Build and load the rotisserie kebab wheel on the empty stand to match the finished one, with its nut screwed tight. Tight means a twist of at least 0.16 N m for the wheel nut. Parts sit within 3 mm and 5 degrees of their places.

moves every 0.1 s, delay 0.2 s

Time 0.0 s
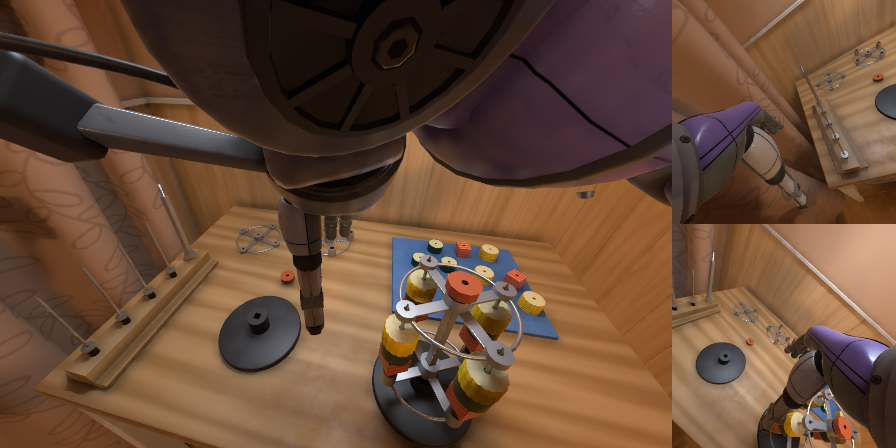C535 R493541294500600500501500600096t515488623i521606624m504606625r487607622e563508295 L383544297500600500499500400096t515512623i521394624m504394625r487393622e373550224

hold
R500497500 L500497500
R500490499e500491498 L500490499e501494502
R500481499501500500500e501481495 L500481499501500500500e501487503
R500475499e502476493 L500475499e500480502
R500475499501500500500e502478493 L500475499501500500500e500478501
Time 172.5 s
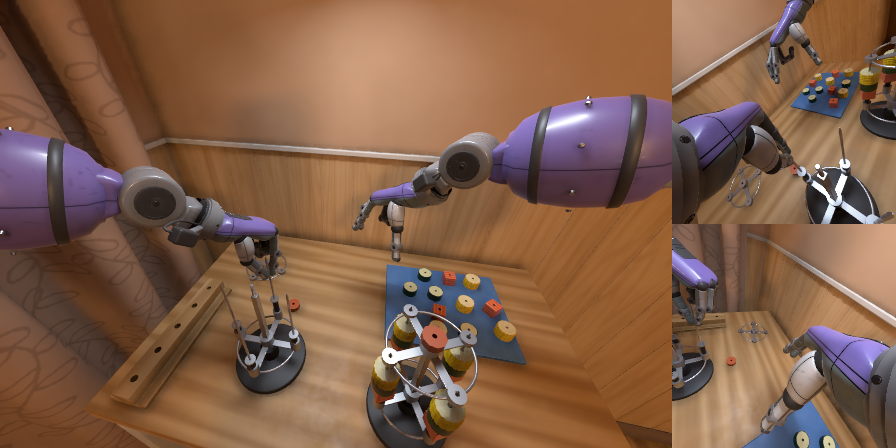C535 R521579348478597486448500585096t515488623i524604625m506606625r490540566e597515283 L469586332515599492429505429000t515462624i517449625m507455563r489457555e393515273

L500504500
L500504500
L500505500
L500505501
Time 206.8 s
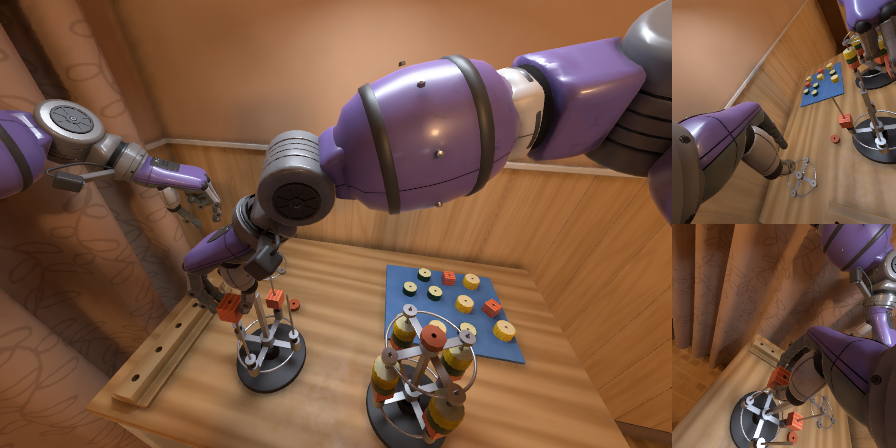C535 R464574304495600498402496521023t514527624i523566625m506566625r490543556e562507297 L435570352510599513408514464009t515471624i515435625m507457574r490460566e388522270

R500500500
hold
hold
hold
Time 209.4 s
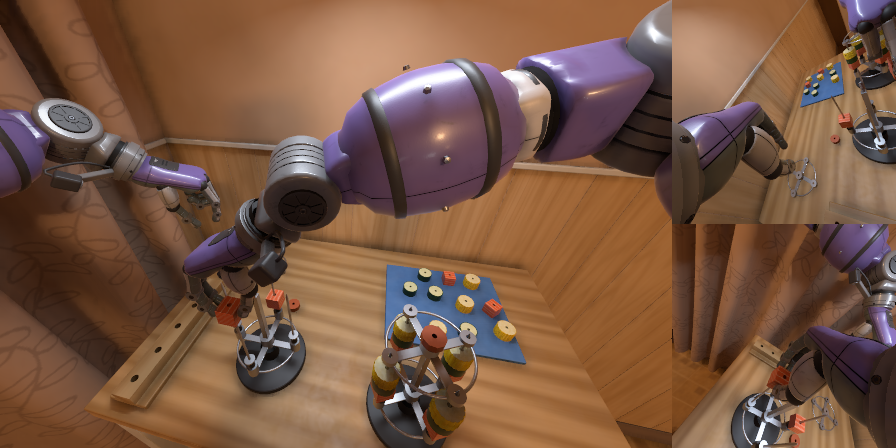C535 R463574303494600498402494521023t515527624i523566625m506566625r490543556e562506297 L436569352510599513408514464009t515471624i515435625m507457574r490460566e388522269

R499500500500500498500
R498500500501500496500
R498500499501500496500
hold
R500502500
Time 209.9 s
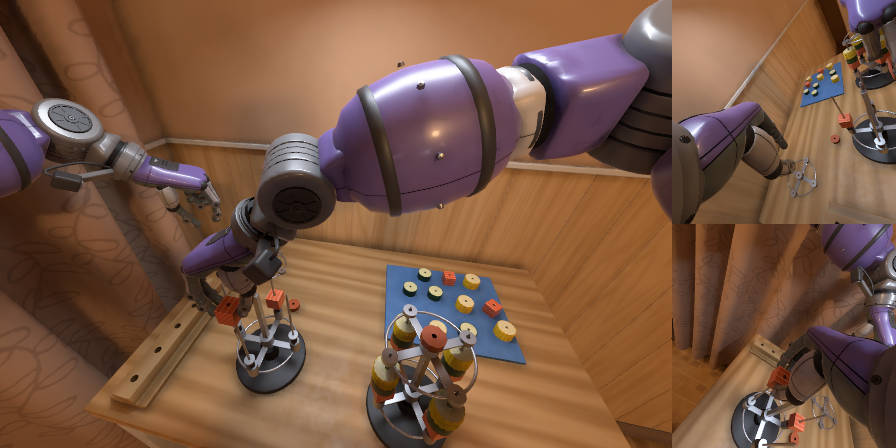C535 R463574303497600499402498520023t515527624i523566625m506566625r490543556e560505297 L435569352510599513408514464009t515471624i515435625m507457574r490460566e388522269

R501503500
R500504500
R499504500
R500505500
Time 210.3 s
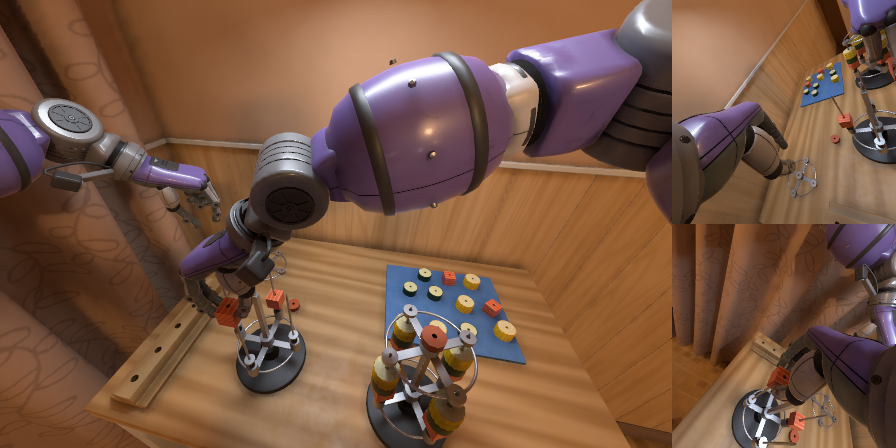C535 R463574303498600499402499521023t515527624i523566625m506566625r490543556e559506297 L436569352510599513408514464009t515471624i515435625m507457574r490460566e388522269

R500505501
R500506501
R500506500
R501506500
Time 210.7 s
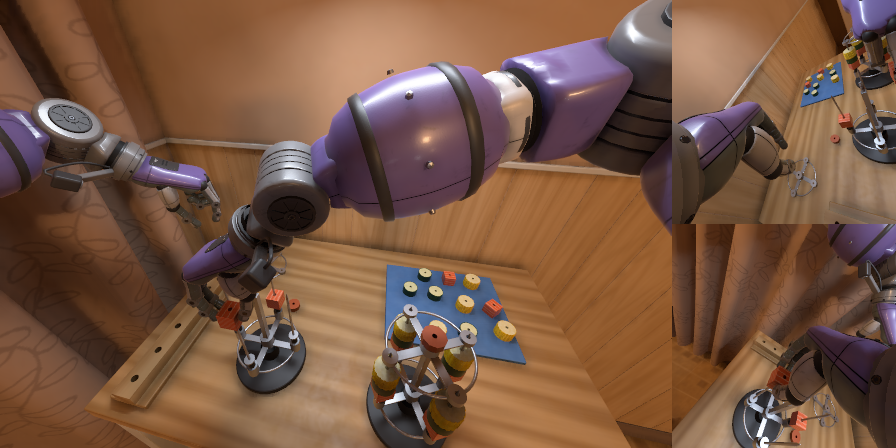C535 R463577303498600499402498520023t515527624i523566625m506566625r490543556e559507298 L436569352510599513408514464009t515471624i515435625m507457574r490460566e388522269

R501505500
R501505500
R500505500
R500505500
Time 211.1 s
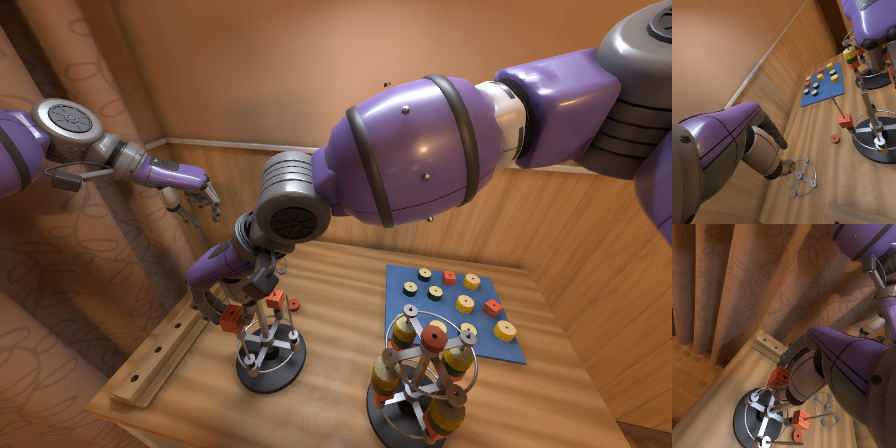C535 R463579304498600499402499521023t515527624i523566625m506566625r490543556e559508298 L436569352510599513408514464009t515471624i515435625m507457574r490460566e388522269

R500505500
R500506499
R500506499
R500506500
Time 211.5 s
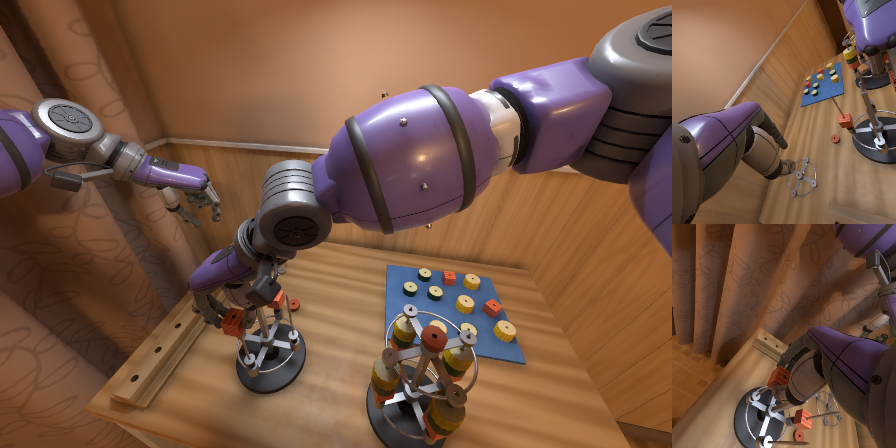C535 R463581303498600499402499520023t515527624i523566625m506566625r490543556e558509299 L436569352510599513408514464009t515471624i515435625m507457574r490460566e388522269

R500505500
R500505501
R500506500
R500506500
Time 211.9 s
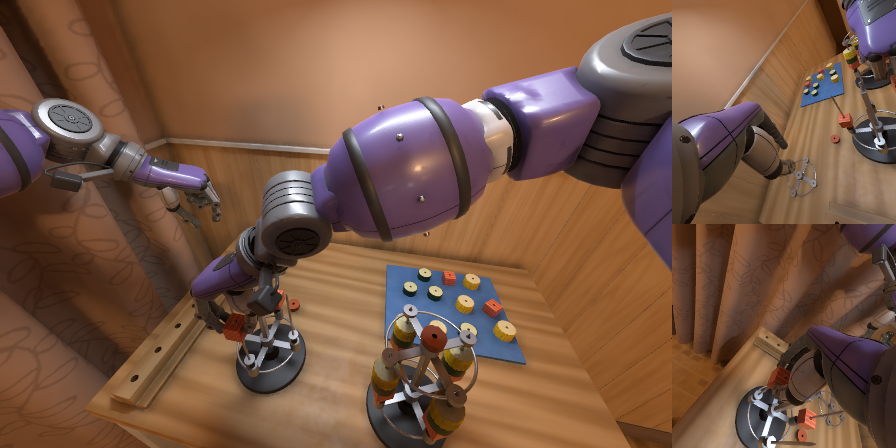C535 R463584303498600499402499520023t515527624i523566625m506566625r490543556e558510299 L436569352510599513408514464009t515471624i515435625m507457574r490460566e388522269

R500505500e497499500
R500505500
R500505500
R500506500
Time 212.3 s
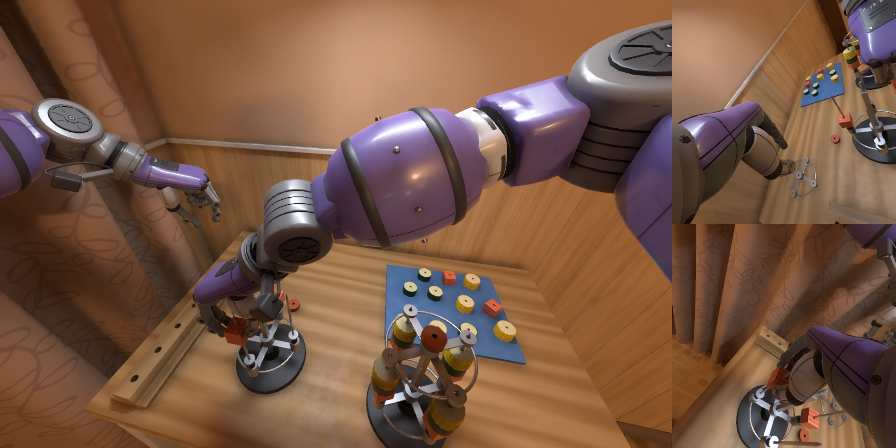C535 R463586303498600499402499521023t515527624i523566625m506566625r490543556e557510299 L436569352510599513408514464009t515471624i515435625m507457574r490460566e388522269

R500506500
R500506500
R500505500
R500505500
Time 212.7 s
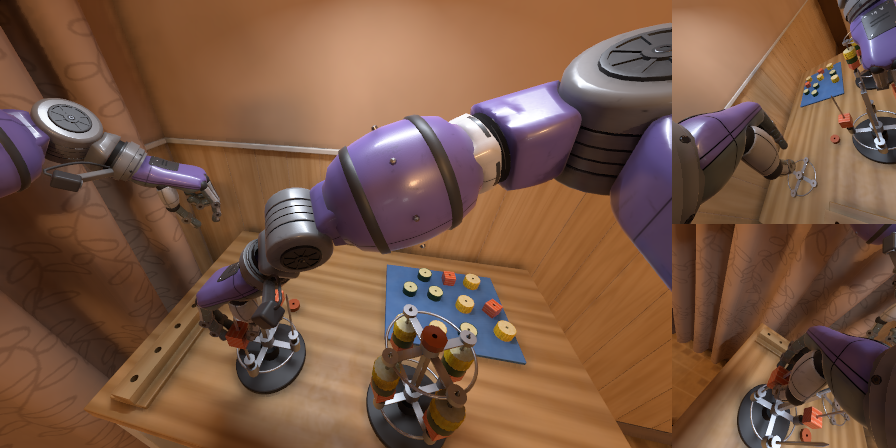C535 R463589303498600499402499521023t515527624i523566625m506566625r490543556e557512300 L436569352510599513408514464009t515471624i515435625m507457574r490460566e388522269

R500505500
R500505500
R500505500
R500505500
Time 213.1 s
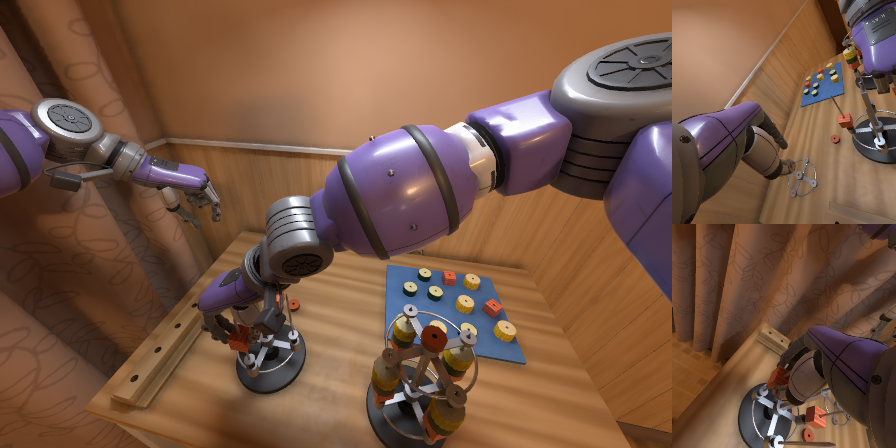C535 R463591303498600499402499521023t515527624i523566625m506566625r490543556e556513300 L436569352510599513408514464009t515471624i515435625m507457574r490460566e388522269

R500505499
R500506499
R500506500
R500505501
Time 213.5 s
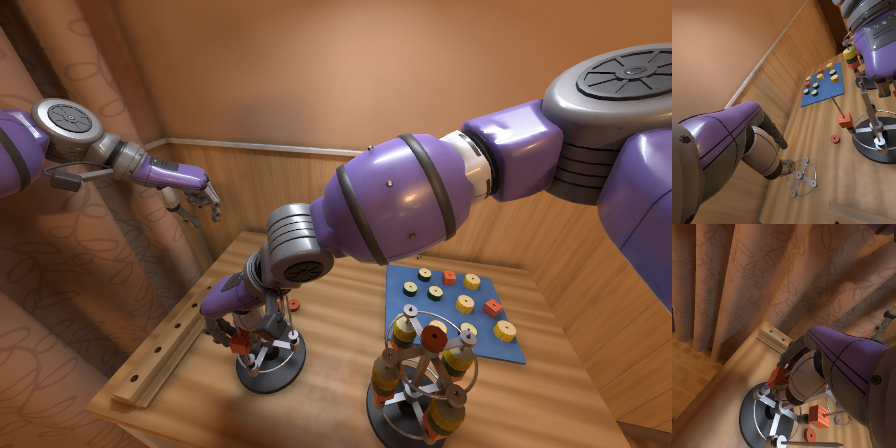C535 R463593303498600499402499520023t515527624i523566625m506566625r490543556e556515301 L436569352510599513408514464009t515471624i515435625m507457574r490460566e388522269

R500505501
R501504500t499508498
hold
R500500500
